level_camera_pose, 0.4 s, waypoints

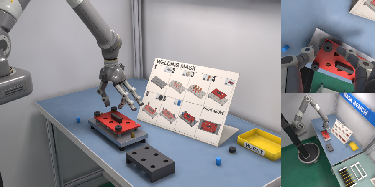R -136 578 1403, 0 100 0, 88 0 -48, 43, tips 0 -34 176, 30 119 161, 0 32 178, -30 120 161. Base. Camera 685, -1 36 93, 100 3 0
R466644601500600500588500452043t500500500i500500500m500500500r500500500 B500500500

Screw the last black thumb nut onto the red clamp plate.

R466641598500600500588500452033t500503499i500505496m500495499r500505496
